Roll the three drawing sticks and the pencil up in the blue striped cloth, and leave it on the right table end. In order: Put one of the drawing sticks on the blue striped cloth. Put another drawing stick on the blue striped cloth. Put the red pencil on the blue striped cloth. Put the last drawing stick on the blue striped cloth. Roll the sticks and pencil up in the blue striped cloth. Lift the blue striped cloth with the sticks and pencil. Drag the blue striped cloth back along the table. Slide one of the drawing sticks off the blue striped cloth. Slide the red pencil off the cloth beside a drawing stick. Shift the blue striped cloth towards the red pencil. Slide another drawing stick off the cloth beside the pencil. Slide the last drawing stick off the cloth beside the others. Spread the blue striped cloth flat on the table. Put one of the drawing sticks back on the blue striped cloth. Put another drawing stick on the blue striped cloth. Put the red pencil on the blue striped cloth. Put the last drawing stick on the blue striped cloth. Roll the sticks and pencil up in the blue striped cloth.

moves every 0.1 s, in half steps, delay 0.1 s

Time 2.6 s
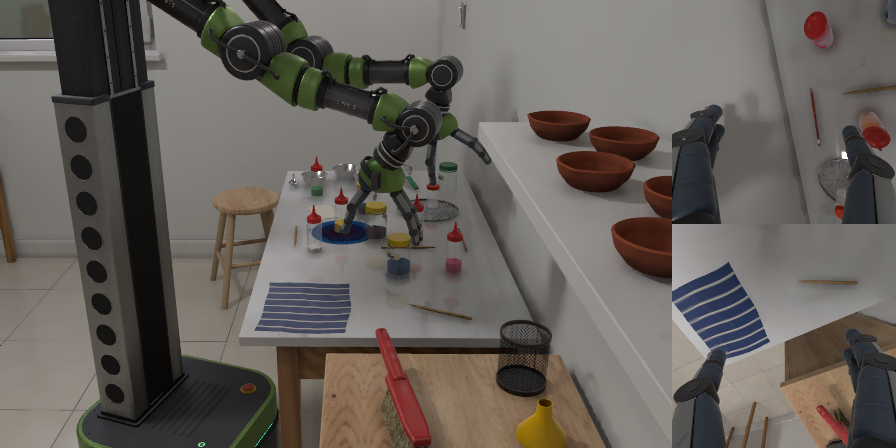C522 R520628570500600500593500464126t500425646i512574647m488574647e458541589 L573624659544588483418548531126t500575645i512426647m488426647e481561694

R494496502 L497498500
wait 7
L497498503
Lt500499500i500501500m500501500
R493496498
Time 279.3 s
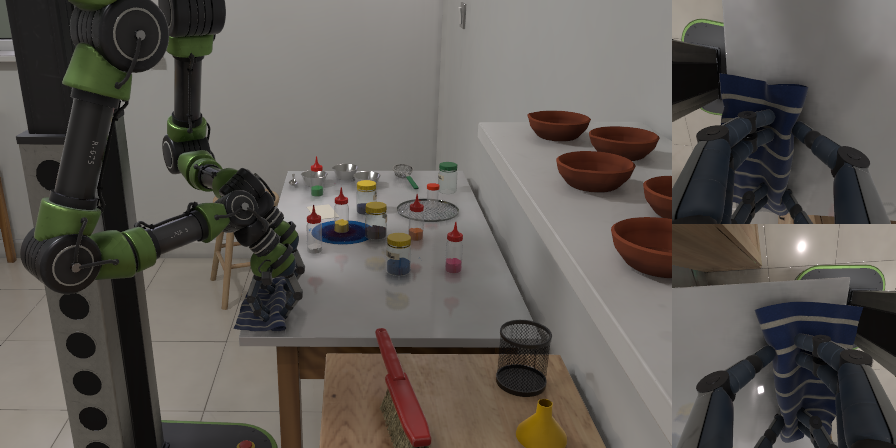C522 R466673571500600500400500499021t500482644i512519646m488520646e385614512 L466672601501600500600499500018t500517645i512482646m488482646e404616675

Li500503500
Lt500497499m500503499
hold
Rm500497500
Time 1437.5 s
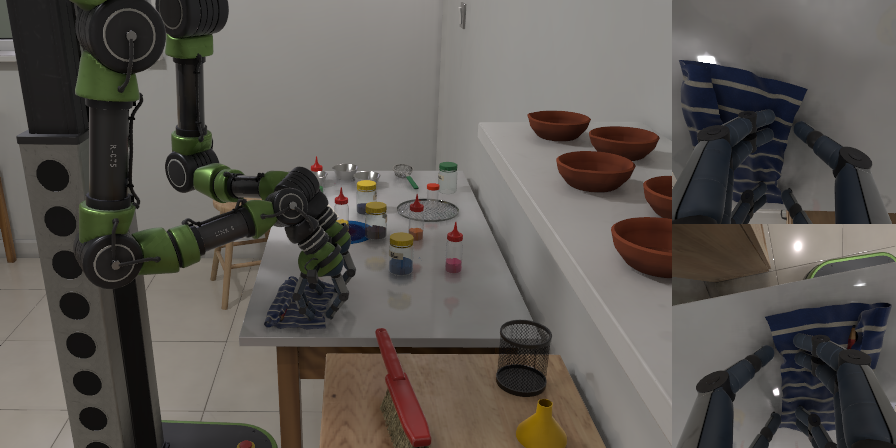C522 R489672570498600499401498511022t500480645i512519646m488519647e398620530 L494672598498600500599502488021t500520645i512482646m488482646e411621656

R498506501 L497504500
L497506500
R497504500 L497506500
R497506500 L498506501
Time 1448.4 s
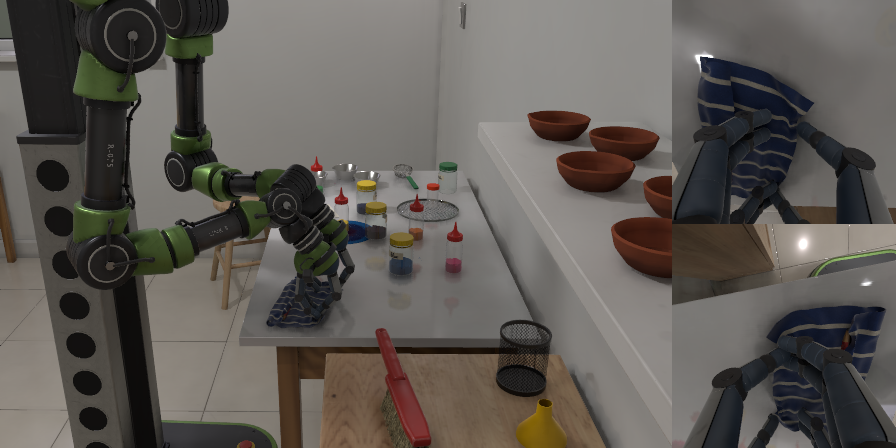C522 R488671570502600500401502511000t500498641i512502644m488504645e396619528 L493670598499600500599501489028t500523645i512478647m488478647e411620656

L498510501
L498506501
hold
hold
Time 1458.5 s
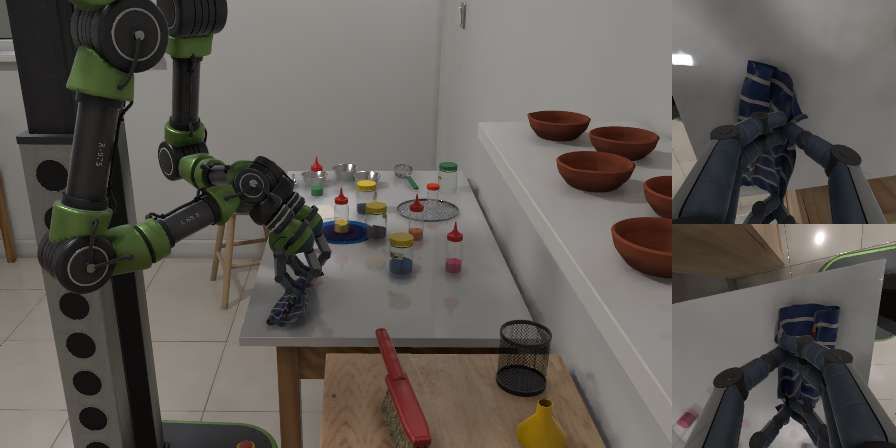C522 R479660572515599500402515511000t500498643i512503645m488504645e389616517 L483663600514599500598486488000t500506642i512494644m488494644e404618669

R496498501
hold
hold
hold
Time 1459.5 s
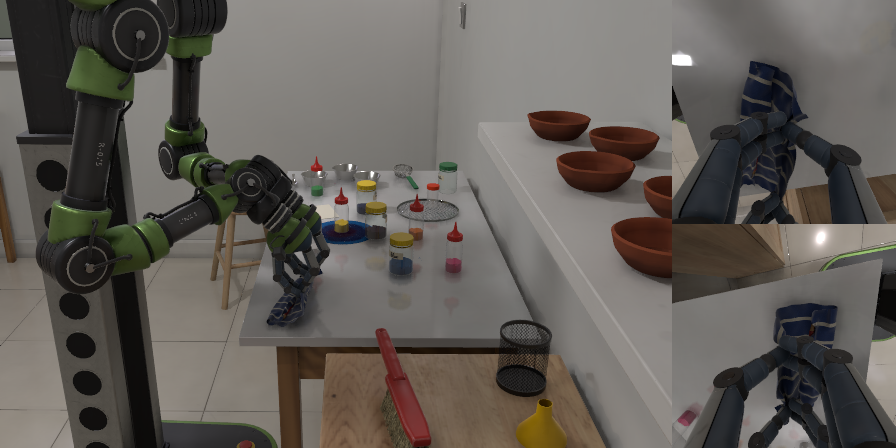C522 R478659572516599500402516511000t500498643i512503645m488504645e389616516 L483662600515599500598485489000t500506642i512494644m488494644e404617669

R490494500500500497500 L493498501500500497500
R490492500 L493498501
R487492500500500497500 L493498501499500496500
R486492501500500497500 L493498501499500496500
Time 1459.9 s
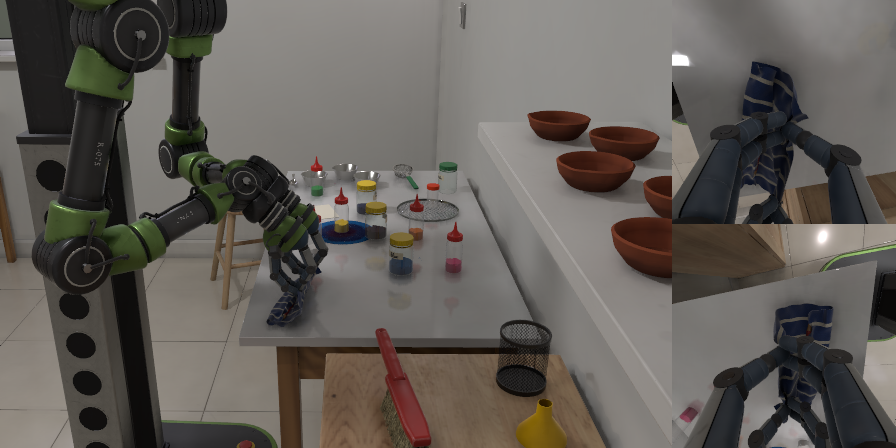C522 R477658572517599500402517511000t500498643i512503645m488504645e388615515 L482662600517599500598483488000t500506642i512494644m488494644e403617670

R483492501499500496500 L490498500
R481490502499500496500 L490496500499500496500
R481492502 L488496502499500496500
R481492502500500497500 L488498502501500494500
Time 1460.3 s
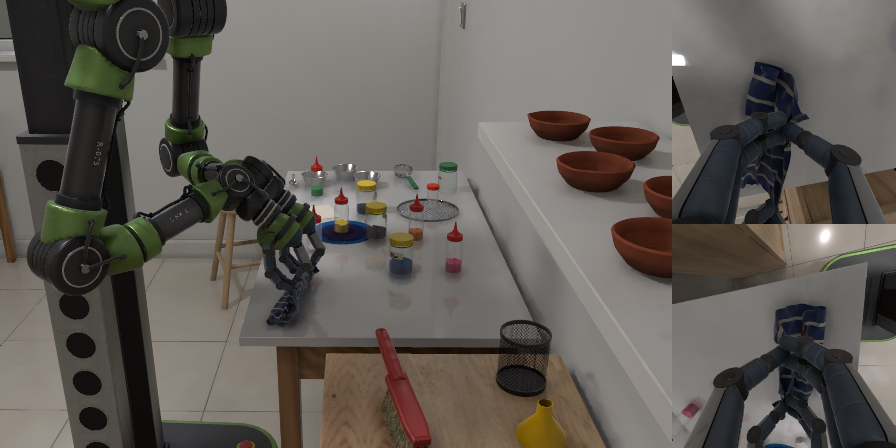C522 R474657572519598500403519511000t500498643i512503645m488504645e388614512 L480662600519598500598481489000t500506642i512494644m488494644e403616672

R481494502499500496500 L488498502
R481496502501500494500 L488500502502500496500
R483496504 L490500503499500496500
R483498504502500496500 L488500502499500496500
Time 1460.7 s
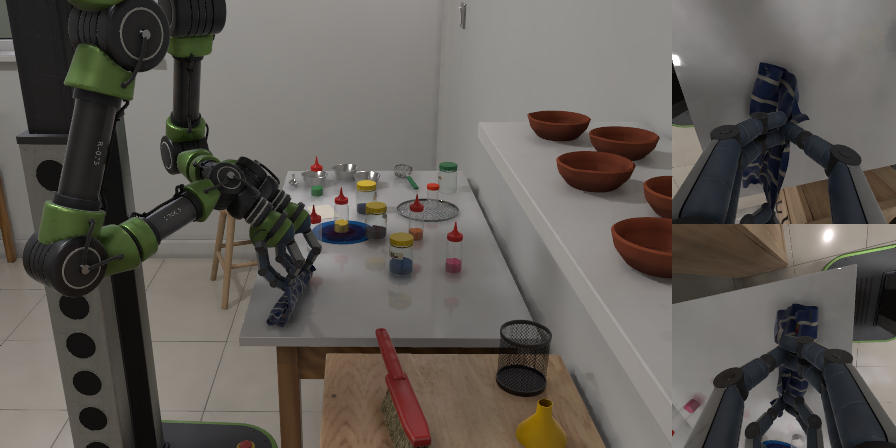C522 R471656572522598500403522511000t500498643i512503645m488504645e388613508 L479661600522598500597478489000t500506642i512494644m488494644e403616675

R481498505499500496500 L488500502499500496500
R480500504499500496500 L488500502501500494500
R481500502499500496500 L488502502
R481500502 L491502502499500496500
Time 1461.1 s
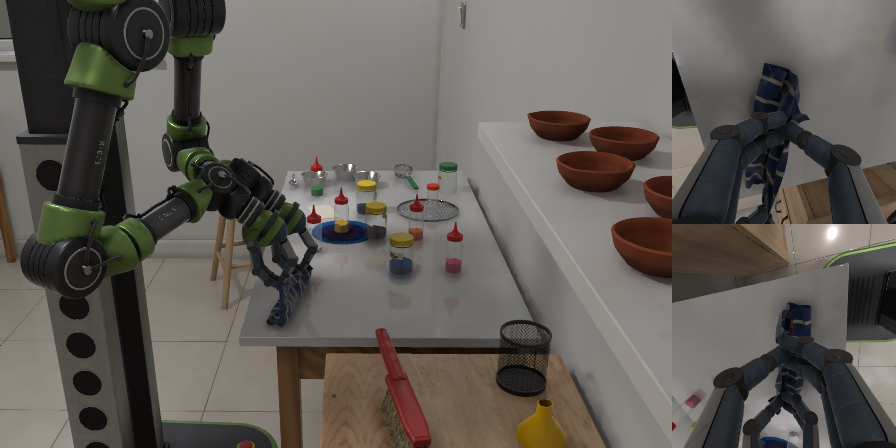C522 R468655573525597500404524511000t500498643i512503645m488504645e389612504 L477661601525597500596475489000t500506642i512494644m488494644e404615678

R480502504500500497500 L491504502500500497500
R480502504500500497500 L491502502499500496500
R483504504499500496500 L491502502
R484504503 L490502500500500497500
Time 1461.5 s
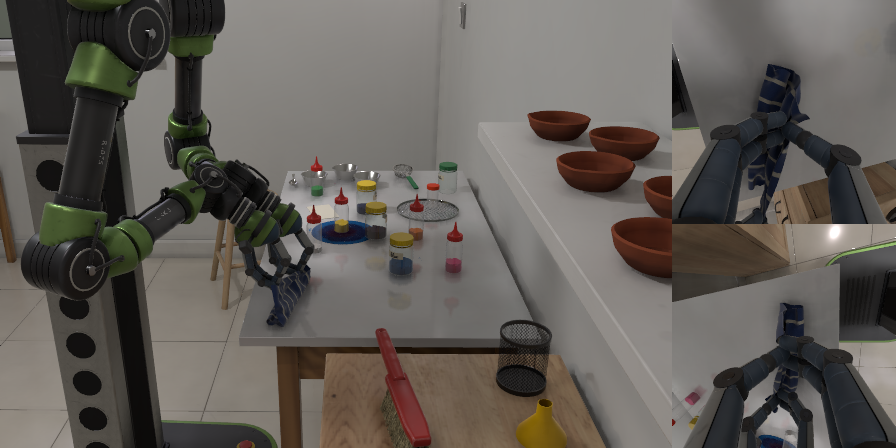C522 R465656573527596500404526511000t500498643i512503645m488504645e392611500 L475662601527596500596473489000t500506642i512494644m488494644e404614680

R487504503500500497500 L490502500500500497500
R488502502500500497500 L493502501
R491502502 L494502502500500497500
R493502501 L496502501
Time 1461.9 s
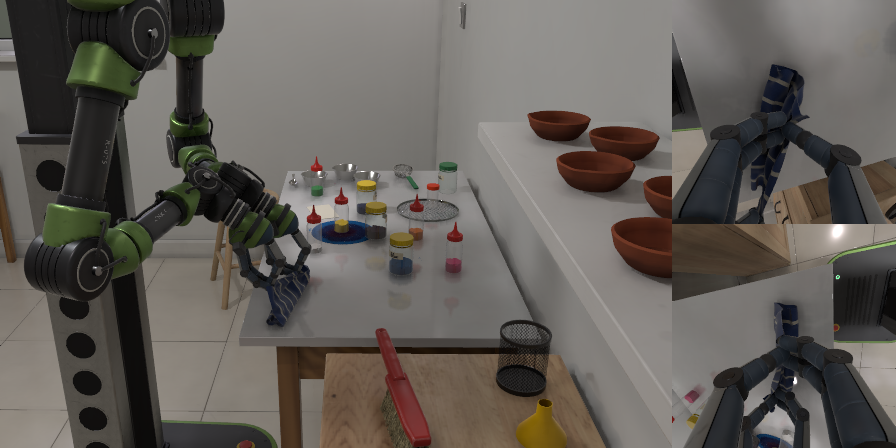C522 R463656574529596500405528511000t500498643i512503645m488504645e394611498 L474662601529596500595471489000t500506642i512494644m488494644e405614681

hold
hold
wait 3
R498500501502500499500
R497500503 L498500501
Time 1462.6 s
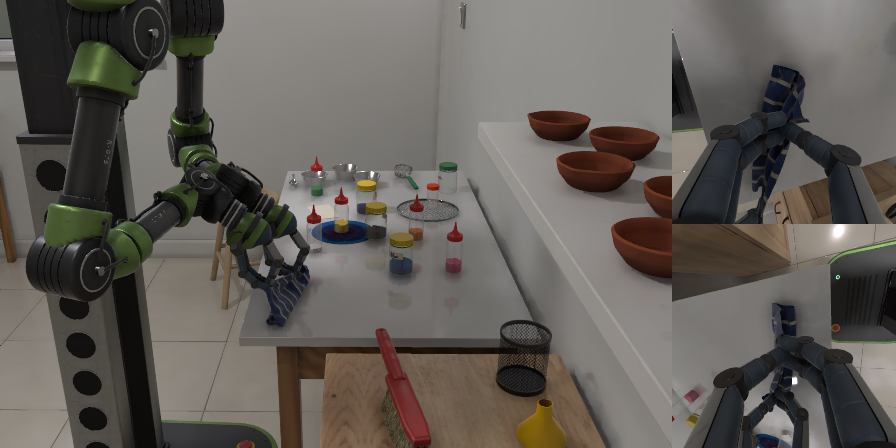C522 R462657574529596499405529511000t500498643i512503645m488504645e395610497 L473663601530596500595471488000t500506642i512494644m488494644e405614682

R494502502 L497502500
R493504501499500498500 L496502501500500497500
R493506501 L496504501
R491508502500500497500 L494504502
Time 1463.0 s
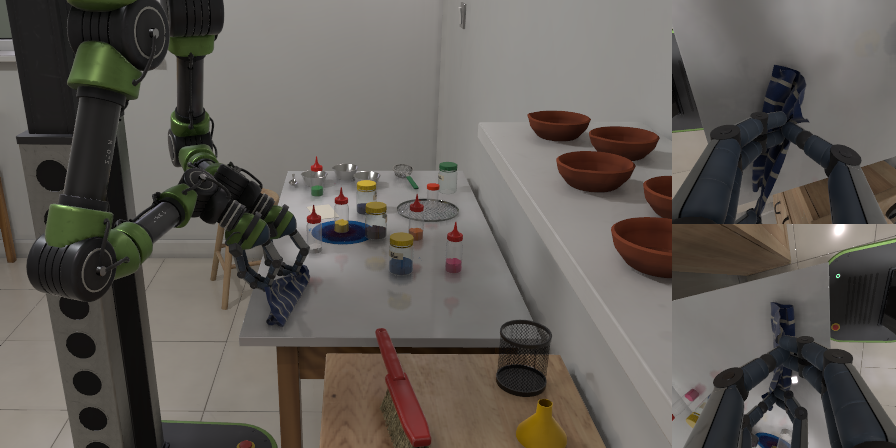C522 R461657574530596500405529512000t500498643i512503645m488504645e396610496 L473663601530595500595470489000t500506642i512494644m488494644e406614682

R488510502500500497500 L493506501
R487510503500500497500 L491506502500500497500
R487512503500500497500 L492506499
R487512503 L492506499m500504499
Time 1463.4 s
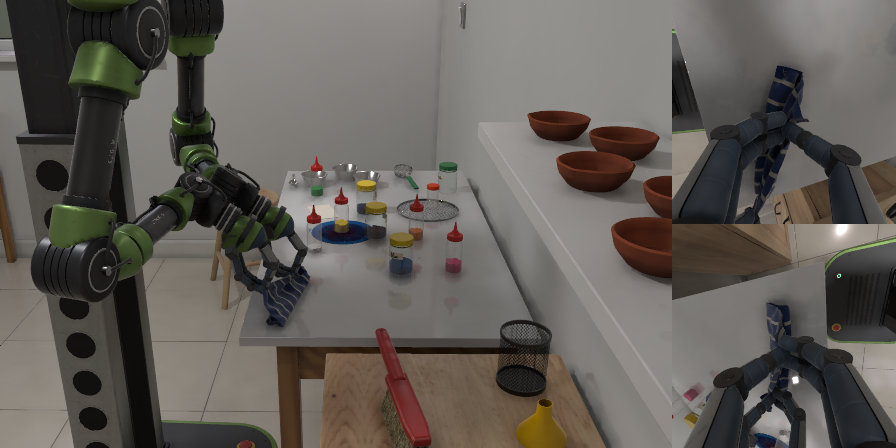C522 R459659575531595500406531512000t500498643i512503645m488504645e398610495 L472664601531595500594469489000t500506642i512494644m488494644e406613683

R487514503500500497500 L490506500500500497500
R487514503 L491506502
R487514503 L491508502
R487514503500500497500 L491508502t500494498
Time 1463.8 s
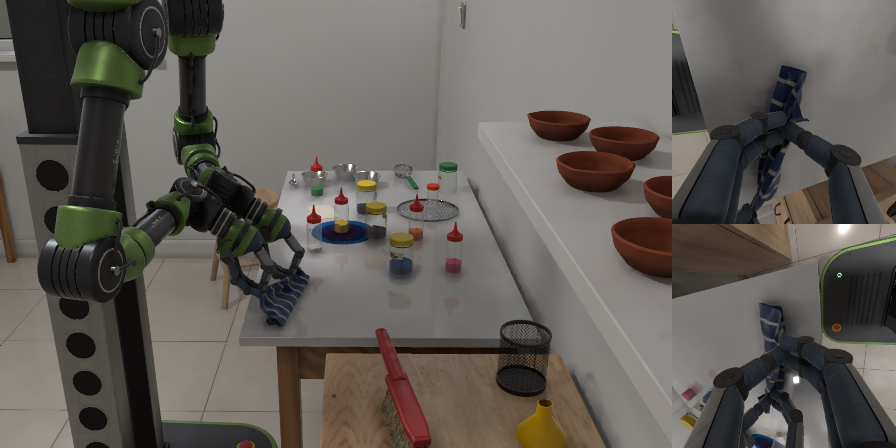C522 R457661575533594500406533512000t500498643i512503645m488504645e401610494 L471665601533594500594467488000t500506642i512494644m488494644e408613685

R488516502 L491508502
R490516503 L493508501500500497500i500504499
R491516502 L493508501
R491516502 L493508501
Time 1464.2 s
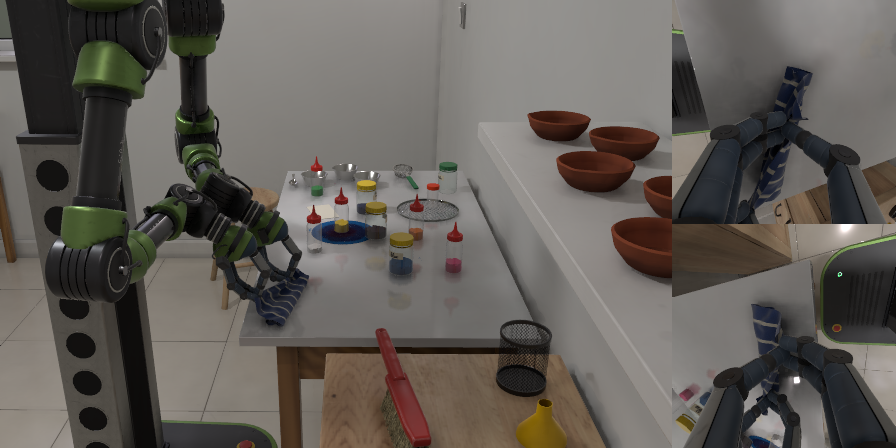C522 R455664575534594500407534512000t500498643i512503645m488504645e404610493 L469666602533594500594467488000t500506642i512494644m488494644e409613685

R493516501 L494508502m500505498
R494516502 L494508502
R494514502 L494506502
R496514501 L493506501
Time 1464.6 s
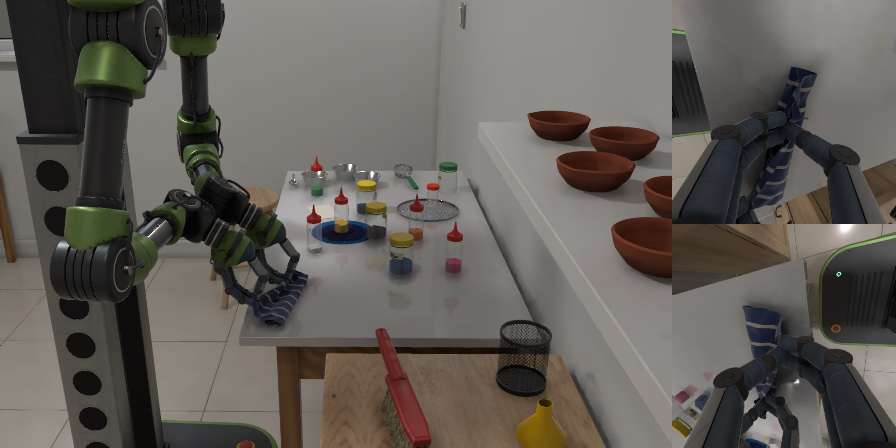C522 R454667576534594500407534512000t500498643i512503645m488504645e405610493 L469668602534594500593466488000t500506642i512494644m488494644e410613686

R496512501
R497508500 L497504500
R498506501 L498502501
L498502501
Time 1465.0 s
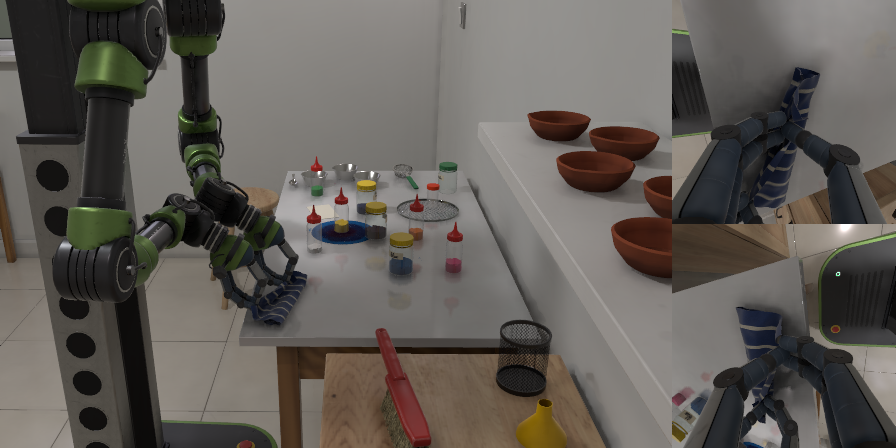C522 R454669576534594500407534512000t500498643i512503645m488504645e406610493 L468669602534594500593466488000t500506642i512494644m488494644e410613686

R498502501
hold
hold
hold
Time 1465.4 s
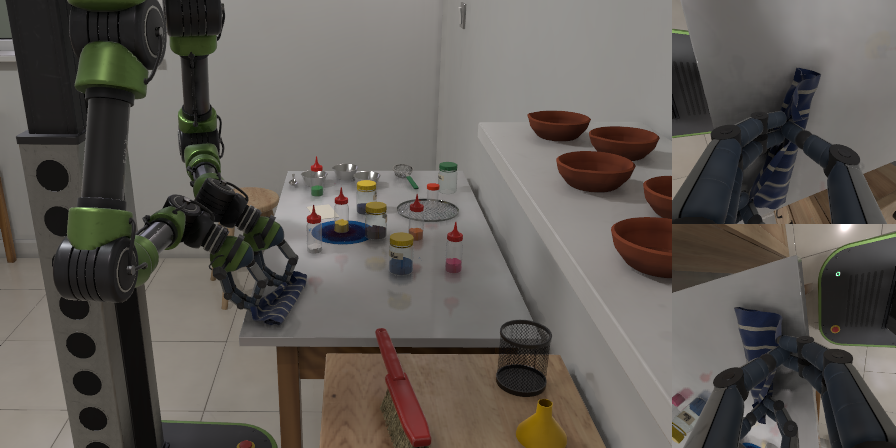C522 R454669576534594500407534512000t500498643i512503645m488504645e406610494 L468669602534594500593466488000t500506642i512494644m488494644e410612687

L497498500499500498500t500495498i500504499m500504499
L497496500t500501500i500498500m500498500
R500500500500500497500 L496494501t500508503i500492502m500492502
L494492502501500502500t500510503i500491502m500491502
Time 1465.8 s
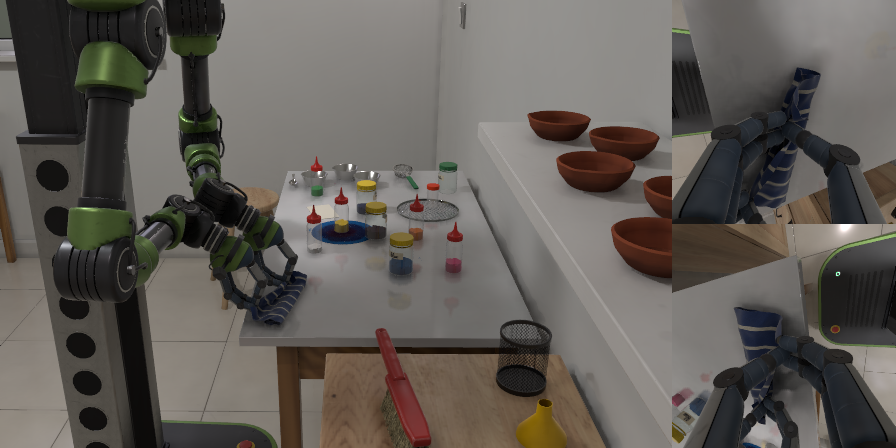C522 R454669576534594500407534512000t500498643i512503645m488504645e406610494 L467669602535594500593466489000t500506643i512493644m488493645e410612687

L498492504501500507500t500513503i500488502m500488502
L502490506500500513500t500506501i500495501m500495501
L506490508500500518500t500509500i500492500m500491500
L506488508499500521500t500503500i500497500m500497500
